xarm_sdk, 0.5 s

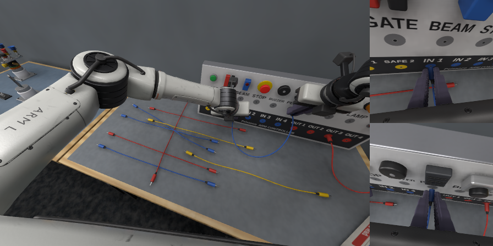R 539 -363 160, 52 -13 -85, -23 -97 0, 12. L 587 -174 64, 52 -37 -77, -23 -93 30, 12. Base. Head 6 50. Camera 146 8 508, 65 6 -76, 10 -99 0
right.set_servo_cartesian([539.5, -363.2, 159.9, 179.7, -32.3, -13.3])
right.set_gripper_position(77)
left.set_servo_cartesian([587.3, -174.0, 63.8, 158.7, -34.4, -1.2])
left.set_gripper_position(77)
base.move(0.0, 0.0, 0.0)
head.move(5.8, 49.5)

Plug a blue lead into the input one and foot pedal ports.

right.set_servo_cartesian([552.1, -366.2, 159.9, 179.9, -32.9, -13.3])
right.set_gripper_position(0)
left.set_servo_cartesian([601.3, -173.7, 63.9, 158.6, -35.0, -1.0])
left.set_gripper_position(3)
base.move(-0.1, 0.0, 0.0)
